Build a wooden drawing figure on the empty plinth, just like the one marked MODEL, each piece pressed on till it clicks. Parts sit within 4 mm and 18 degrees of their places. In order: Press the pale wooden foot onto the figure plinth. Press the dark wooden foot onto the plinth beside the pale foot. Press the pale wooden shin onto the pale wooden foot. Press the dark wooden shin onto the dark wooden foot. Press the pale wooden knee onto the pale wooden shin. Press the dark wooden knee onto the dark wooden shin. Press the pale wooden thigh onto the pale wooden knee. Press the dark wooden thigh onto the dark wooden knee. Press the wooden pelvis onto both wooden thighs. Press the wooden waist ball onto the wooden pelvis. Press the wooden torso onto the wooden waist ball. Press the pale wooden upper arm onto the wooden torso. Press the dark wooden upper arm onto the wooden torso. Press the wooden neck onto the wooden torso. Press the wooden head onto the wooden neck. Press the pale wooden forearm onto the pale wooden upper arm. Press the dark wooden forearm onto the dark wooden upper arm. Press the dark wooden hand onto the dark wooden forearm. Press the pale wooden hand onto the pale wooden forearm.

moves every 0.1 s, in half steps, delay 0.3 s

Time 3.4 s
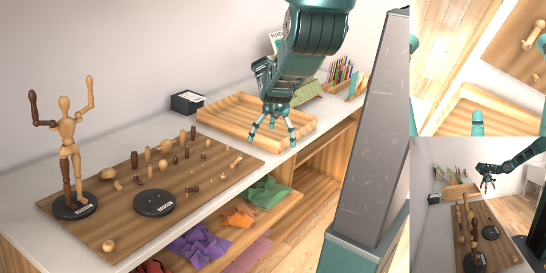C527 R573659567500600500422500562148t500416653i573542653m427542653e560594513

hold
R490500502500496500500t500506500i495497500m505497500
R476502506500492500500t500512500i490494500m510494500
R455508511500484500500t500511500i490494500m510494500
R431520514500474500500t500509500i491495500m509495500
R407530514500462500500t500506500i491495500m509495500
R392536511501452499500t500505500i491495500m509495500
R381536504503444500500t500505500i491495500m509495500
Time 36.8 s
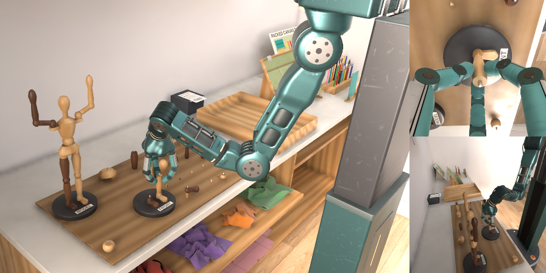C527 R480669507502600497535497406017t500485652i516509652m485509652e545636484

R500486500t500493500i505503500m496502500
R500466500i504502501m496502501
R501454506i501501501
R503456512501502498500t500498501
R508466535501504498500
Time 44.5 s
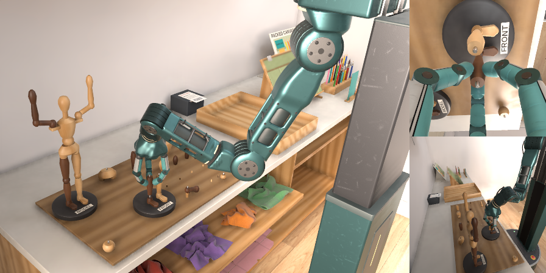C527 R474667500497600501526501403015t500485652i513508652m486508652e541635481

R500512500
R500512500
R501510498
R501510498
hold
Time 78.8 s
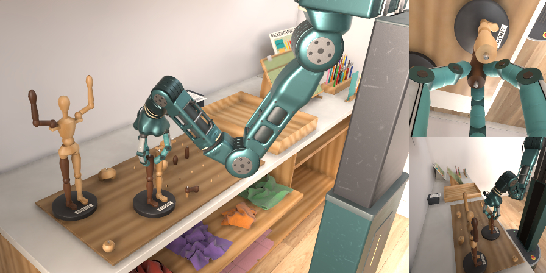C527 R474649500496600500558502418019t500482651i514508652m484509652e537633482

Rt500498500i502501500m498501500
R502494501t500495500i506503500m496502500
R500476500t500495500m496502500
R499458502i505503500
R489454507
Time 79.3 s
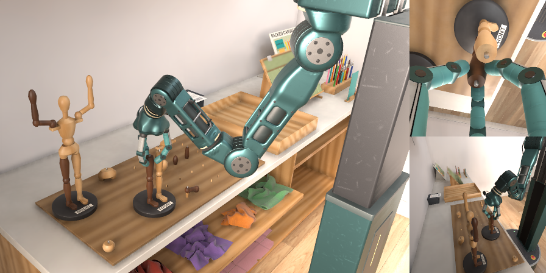C527 R474648500497600499558501418025t500479652i517510652m481511652e537633482

R478462516502500501500t500498500i503502500m497502500
R454474533t500492500i507504500m493504500
R431486552502498504500t500490500i508505500m492505500
R413504569502496507500
R405524578504494508500
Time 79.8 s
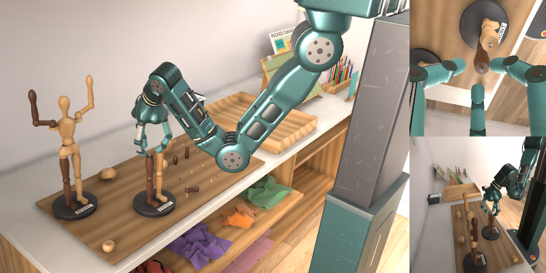C527 R472640501496600500558502418036t500473652i523513652m477513653e530630483

R409544584504498508500
R416562581504502508500
R425580573502508507500
R435592563503512505500
R453600547503512505500
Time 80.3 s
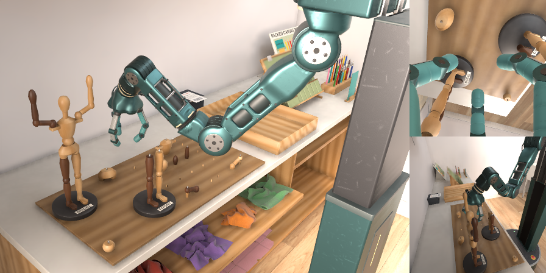C527 R451642519493600502560506420055t500464652i531518652m469518653e520622492

R470602532502510504500
R484586518502506504500
R492562507502504504500
R497534500
R501512498
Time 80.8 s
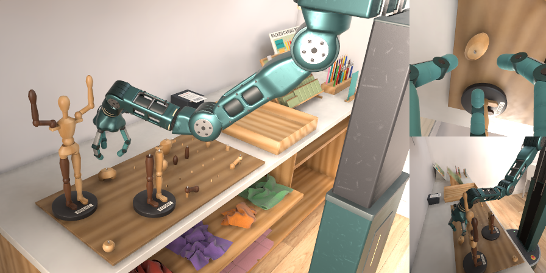C527 R436666534491599504552508415056t500464652i531518652m469518653e514615498

R501502498
hold
R500504500
R500524500
R501544498500502500500
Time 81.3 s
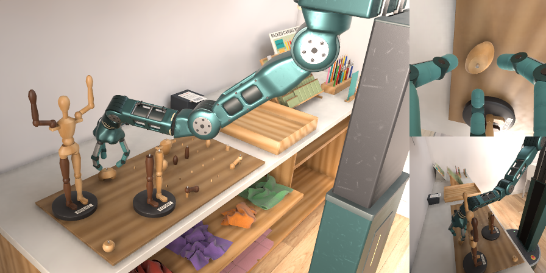C527 R435675535489599505551510414056t500464652i531518652m469518653e513615498

R500548497500504500500
R498542499t500502500i498499500m503498500
R500526500t500504500i496498500m505497500
R500512500
Rt500504500i496498500m505497500
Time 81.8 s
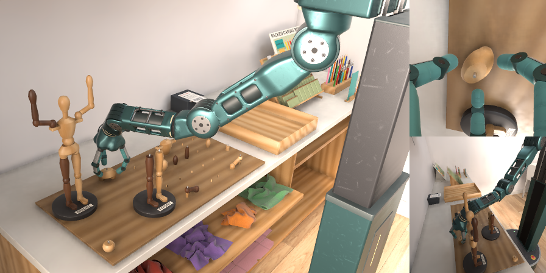C527 R435683534489599505549509414056t500464652i531518652m469518653e511612498

R500500500t500504500i496498500m505497500
Rt500504500i496498500m505497500
Rt500499500i499500499m501499499
Rt500506498i491495497m509495496
Rt500513495i483490492m517490491
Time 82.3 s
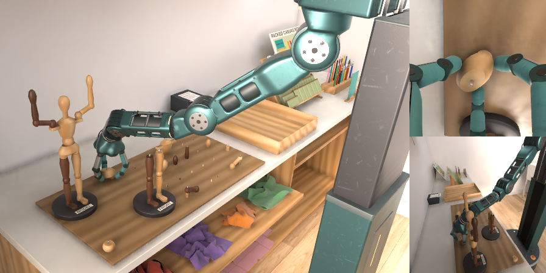C527 R435685534489599505549510414044t500469652i527515652m475514653e511612498

Rt500518493i479488490m521488489
R500496500t500518493i482489491m519489490
R500480500t500519493i484490492m516490492
R503458500t500518493i484490492m516490492
R515434494500494500500i484490492m516490492
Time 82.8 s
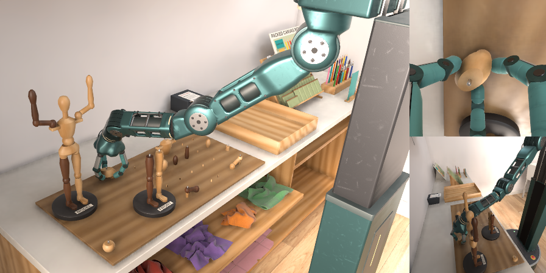C527 R435686534489599505549510414038t500469652i522513651m479512651e511612498

R530420488500488500500i484489492m516489492
R547414476500484500500i485489492m515489492
R560412466500480500500i485489492m515489492
R570416456500478497500i485489493m515489493
R578416447500476497500i485489493m515489493
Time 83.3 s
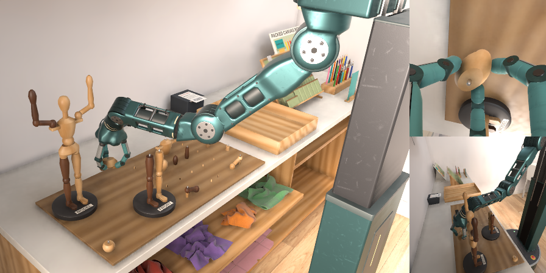C527 R439671533488599505554510416037t500469652i522513651m480512651e520621496

R581420439500474497500i486488493m514488493
R582424437498472496500t500519493i486488493m514488492
R581430436498474496500i486488493m514488492
R579436435498478496500i486488492m514487492
R569450442498484499500i487487492m514487492
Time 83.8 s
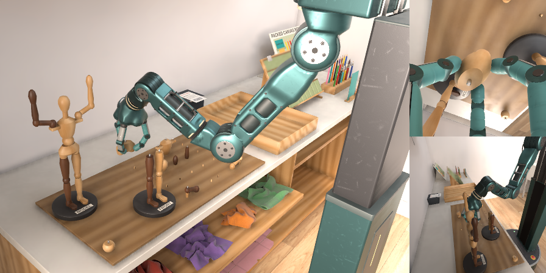C527 R456650521487599503568511428037t500468652i522513651m480512651e530629492

R555468452498488499500i487487492m513487492
R536488467498492496500i487487492m513487492
R520506480i488487493m513486492
R508512493t500519492i488486493m513486492
Ri488486493m512486492
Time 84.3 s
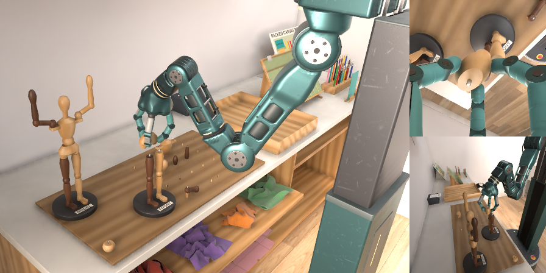C527 R475636506487599501580511441037t500468652i522513651m480512651e536633487

R500502500i488486493m512486492
Ri488486493m512486492
Ri489486493m512486493
R502500497500498503500i489486493m511486493
R506502492500496503500i489486493m511486493
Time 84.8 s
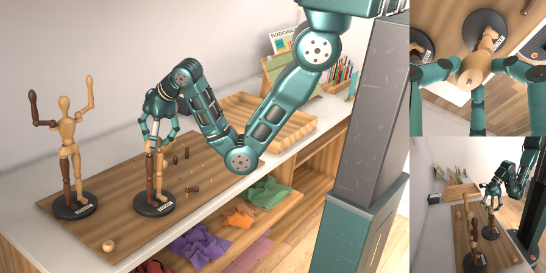C527 R478637503489599500581509442037t500468652i522513651m480512651e538634486

R506504492500496503500i489486493m511486493
R502504497i490486493m511486493
R501508498i490486493m510485493
R500510500t500520492i490486493m510485493
R500512500i490486494m510485493
R500512500i490485494m510485493
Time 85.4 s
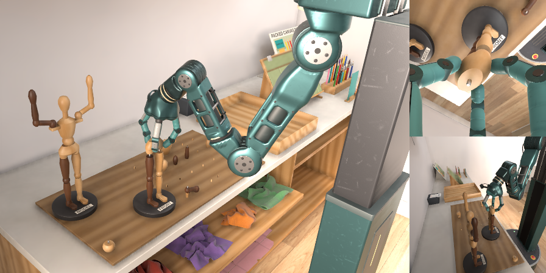C527 R479638502487599500582511444037t500468652i522513651m480512651e541635485

R500512500i491485494m509485494
R500510500i491485494m509485494
R502510501i491485494m509485494
Ri491485494m509485494
Ri492485494m509485494
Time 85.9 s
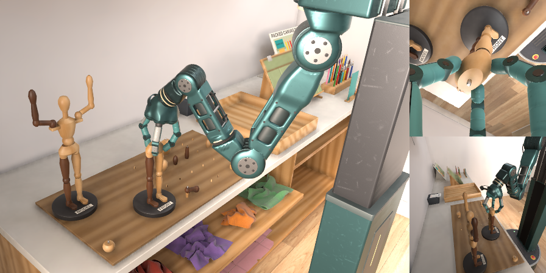C527 R479641502487599500582511444037t500469652i522513651m480512651e543636485

Ri492485494m508485494
Rt500519493i491487495m509487495
R500506500t500509497i496494498m504494498
R500500500t500499500i500500501m500500501
R500498500i501500500m499500500
Rt500499500i501501500m499501500
Rt500499500i502501500m498501500
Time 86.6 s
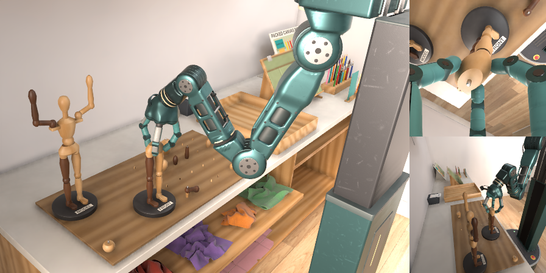C527 R479641502487599500582511444039t500467652i522513651m479512651e543636485

Rt500498500i503502500m497502500
R500488500t500495500i507504501m490506501
R500472500i507504501
R500464500t500499500
R500464500
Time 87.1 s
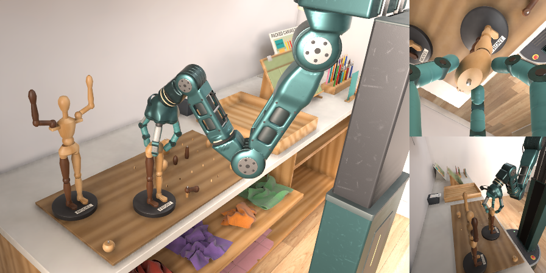C527 R479640502487599500582510444047t500463652i526515651m475514652e542635485

R500474500t500502500
R500486500i501501500
hold
hold
hold
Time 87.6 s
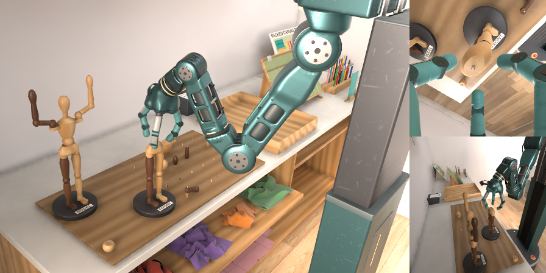C527 R479633502487599500582511444057t500463652i531518652m468518652e536633486

R500498500
R500486500e501486498
R500470500e503470500
R500456500e500458500
R500448500e493454499
R500448500e493454499
R500452500e496456499
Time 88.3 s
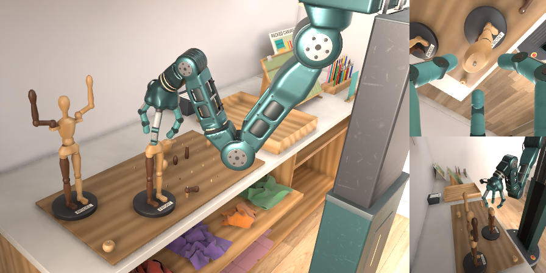C527 R479629502487599500582511444057t500463652i532518652m468518652e536629486

R500456500e500458500
R500456500e500458500
R500460500e503458500
R500458500e503458500
R500458500e501458498
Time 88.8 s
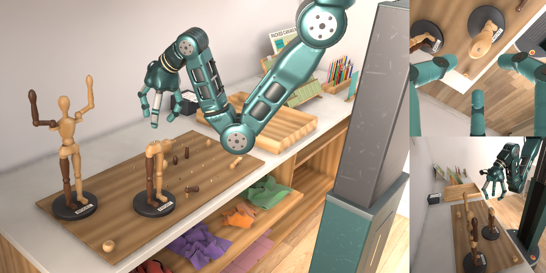C527 R479615502487599500582510444057t500463652i532518652m468518652e534615487

R500458500e503458500
R500468500e511462499
R500482500e512476497
Re507492498
hold
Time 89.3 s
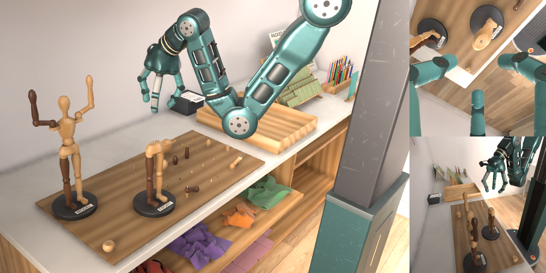C527 R479605502487599500582511444057t500463652i532518652m468518652e534606486

hold
hold
hold
B496500497
B486500488
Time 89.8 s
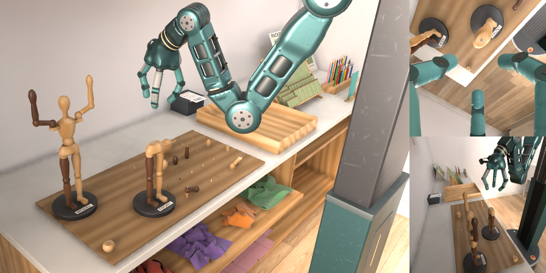C527 R479603502487599500582510444057t500463652i532518652m468518652e536603486

B471501474
R507496498502502501500 B458501461
R512494494 B448502453
B441503447
B438503444
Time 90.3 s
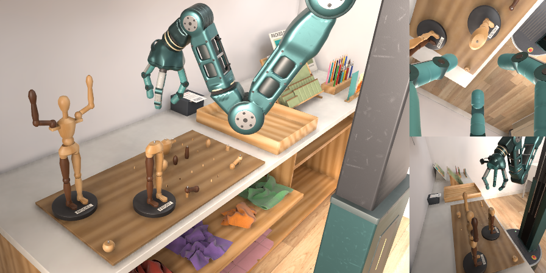C527 R483603503488599500580510441057t500463652i532518652m468518652e541603484

B439503446
B444503451
B453502458
B464501469
B478501481
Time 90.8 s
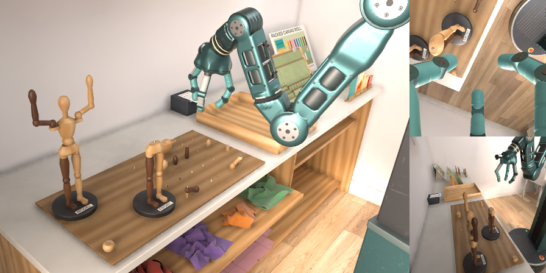C527 R514602498487599503567511427057t500463652i532518652m468518652e566603470

B493500491
R494504506 B508500491
B522500479
R495504509 B535499463
B547498449
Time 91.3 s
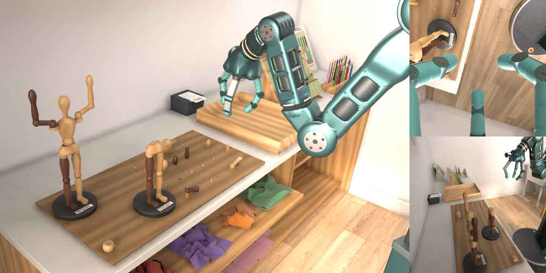C527 R530602494488599505559512420057t500463652i532518652m468518652e578603461

R501502511 B556497441
B561497435
B564496433
B564496432
B561497437
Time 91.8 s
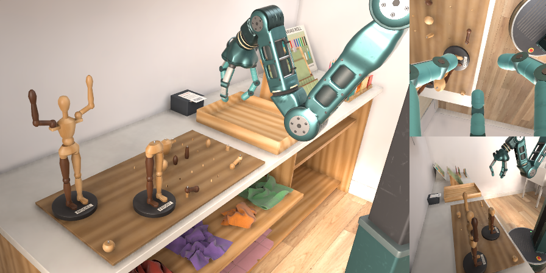C527 R531602524489599507548511413057t500463652i532518652m468518652e575603484

B554497444
B545498452
B534499465
B521499480
R499496490
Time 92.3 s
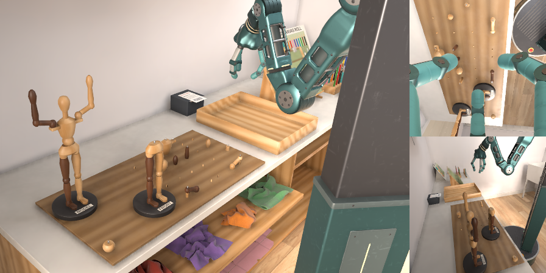C527 R543603573491599508526511404057t500463652i532518652m468518652e577603523

R497496488
hold
hold
hold
hold
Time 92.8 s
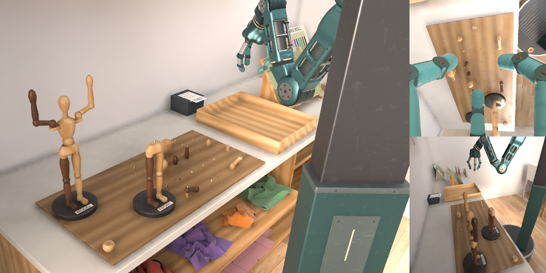C527 R550603586491599509519511402057t500463652i532518652m468518652e579603534

hold
hold
hold
E503500
E517499
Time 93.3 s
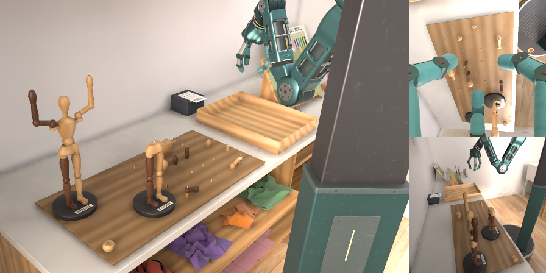C527 R549603586491599509519511402057t500463652i532518652m468518652e579603534

E542498
E574497
E604496
E631495
E650494
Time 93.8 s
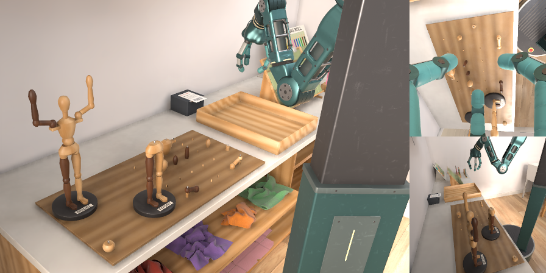C527 R549602586491599509519511402057t500463652i532518652m468518652e579603534

E662494
E665494
E659494
E645494
E623495
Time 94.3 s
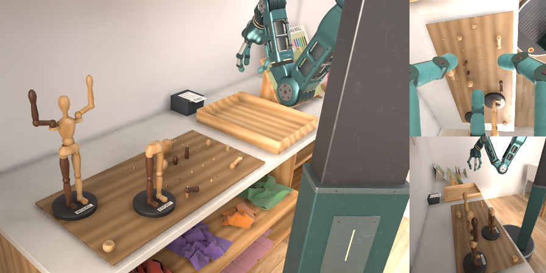C527 R549602585491599509519511402057t500463652i532518652m468518652e579603534

E595496
E562497
hold
hold
hold
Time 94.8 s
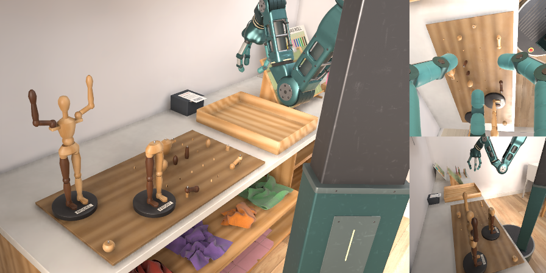C527 R549602585491599509519511402057t500463652i532518652m468518652e579603534

hold
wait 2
R498500500
R486496497
R467494495500502500500
R441500487
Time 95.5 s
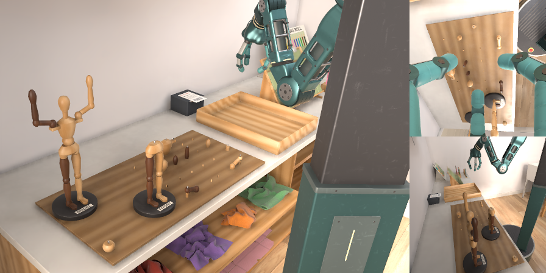C527 R549602585491599509519511402057t500463652i532518652m468518652e579603534

R416506481498504498500
R395512471498506498500
R384518462498508498500
R380522454498508500500
R383524448498508500500
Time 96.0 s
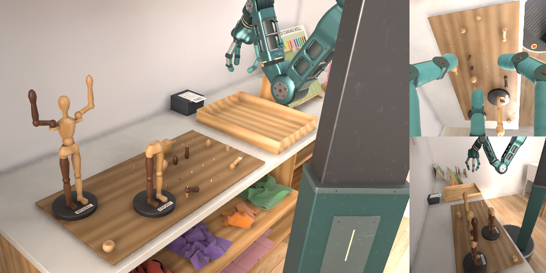C527 R538602583492599509518510402057t500463652i532518652m468518652e572601533

R390526437498508500500
R395528429498508500500
R405530418498508500500
R414530409496510500500
R425532398494510499500
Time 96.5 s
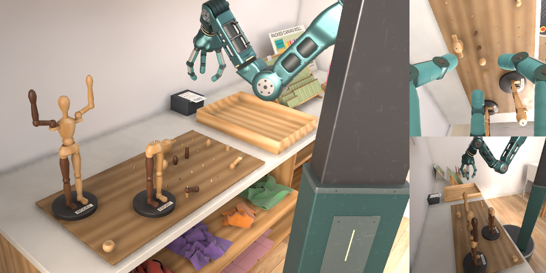C527 R505609568494600507510508401057t500463652i532518652m468518652e554595524

R436532391494510499500
R448532386496510496500
R456532383496510496500
R466532381496508496500
R474534380494508499500
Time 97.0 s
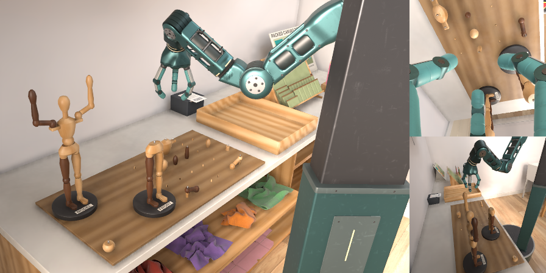C527 R485617545496600504502504400057t500463652i532518652m468518652e546590515

R480532389496506498500
R488528405496504498500
R494526430498504500500
R496522454
R498512478498500500500
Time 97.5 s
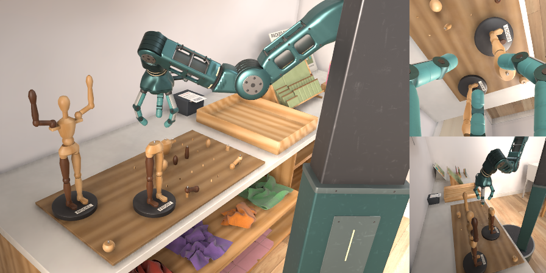C527 R477626514500600501494501400057t500463652i532518652m468518652e540585500

hold
hold
hold
R502522502
R502544500
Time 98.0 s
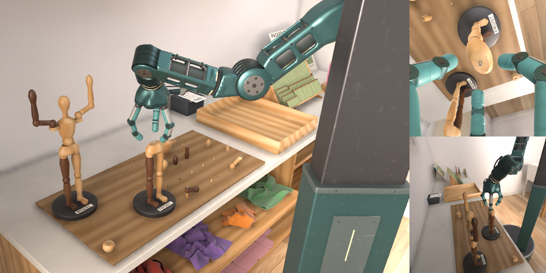C527 R476630503500600500492500400057t500463652i532518652m468518652e539583495

R502550500
R502538500t500503500i498499500m502499500
R502524502t500505500i496498500m504498500
R500510502t500505500
R500502500t500505500i496498500m504498500
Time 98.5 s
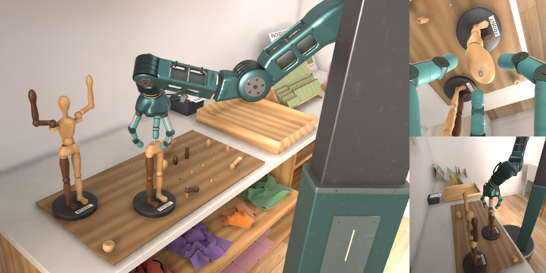C527 R476638503500600500492500400057t500463652i532518652m468518652e540585496

R500500500t500505500i496498500m504498500
Rt500505500i496498500m504498500
Rt500505500i496498500m504498500
Rt500502499i497498499m504498499
Rt500508496i488493495m512493495
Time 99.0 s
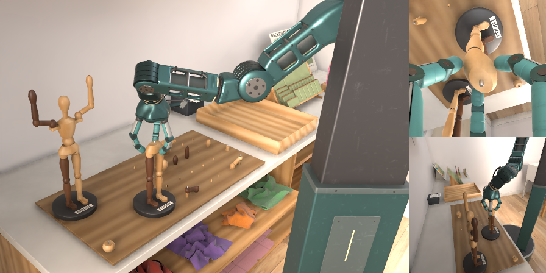C527 R476640504500600500492500400045t500470652i527516652m473516652e540585496

Rt500515494i480488491m519489491
Rt500517493i478487489m521488489
R500496500t500515494m520489490
R500492500i477487489m518490491
R500488500i478487489m517491492
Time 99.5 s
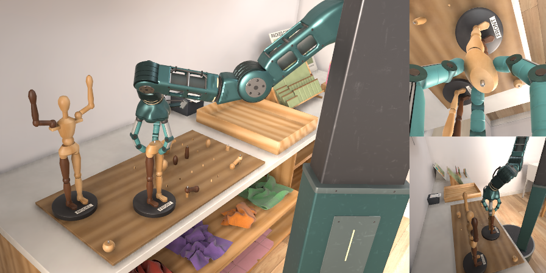C527 R476641504500600500492500400038t500475651i526515652m477513651e540585496

R500486500m515492493
R500484500
R500480498i478487489m514493494
R496480496498504504500i478486489m514494494
R487482491495508508500i478486489m514494494
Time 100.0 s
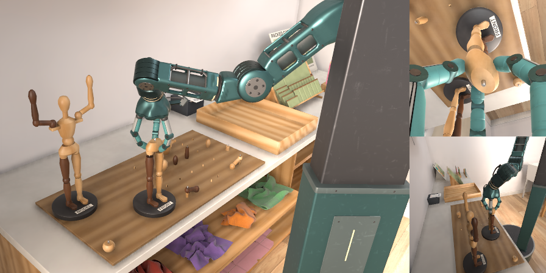C527 R476638504500600500492500400036t500475651i526515652m480511650e540585496

R472484480489516517500i478486489m515494494
R457486466484528525500i478486489m515494493
R448496450477546530500i478486489m516494493
R447506442470562529500i478485489m516494493
R455514450470574521500i477485489m516494493
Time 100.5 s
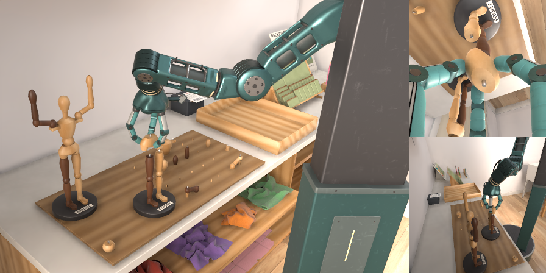C527 R471633500491599495484494402036t500476651i527515652m479512651e539584496

R471518462471582513500t501513495i477485489m517494493
R486520477474586506500t501512495i477485489m517494493
R495520490478586500500t501512495i477485489m518494493
R501518506482586498500i477485488m518494492
R503512516486588499500t501512495i477485488m518495492
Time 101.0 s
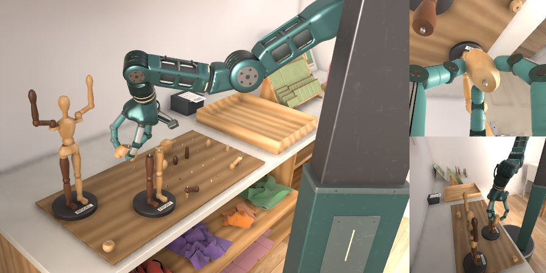C527 R460636488465593487434466434037t500476651i527516652m478513651e534578494

R504508524486588501500t501512495i477485488m518495492
R505500530484588503500t501512495i477485488m518495493
R505494536482588506500t501512495i477485488m518495493
R505490540482586506500t501512495i477485488m518496493
R510488541480586504500t501512495i477485488m518496493
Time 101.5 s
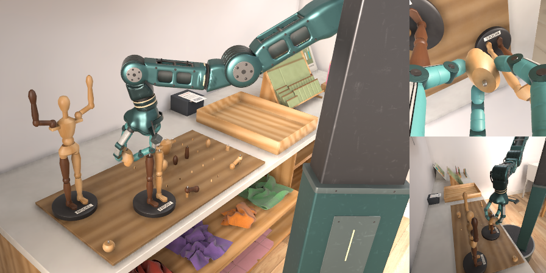C527 R460640491460592504408460506037t500476651i527516652m478513651e532575497

R516486541478584502500t501512495i477485488m518496493
R523486536474584496500t501511495i477485488m518496493
R531486531471584492500t501511495i477485488m518497493
R538488525471580484500t501511495i476485488m518497493
R545492514468572479500t501511495i476485487m518497493
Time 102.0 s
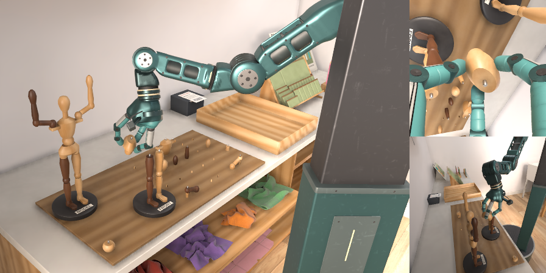C527 R463636502469593517449469580037t500476651i527516652m478513651e538584506

R546498500472558476500t501511495i476485487m518497493
R545504490476544476500t501511496i476485488m518498494
R533510487484528479500t501511496i476485488m518498494
R519512490491514487500t501511496i476485488m518498494
R508510495t501511495i476485487m518498493
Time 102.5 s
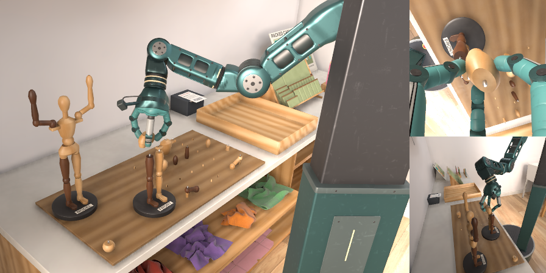C527 R474635505492599506499494600037t500477651i527516652m478513651e543588511

Rt501511495i476485487m518498493
Rt501510495i476485487m518499493
Rt501510496i476485488m518499494
R502498498t501510496i476485488m517499494
R503500494506506499500t501510496i476485488m517499494
R503502492510510497500t501510496i476485487m518499494
R503504494t501510496i476485487m518500494
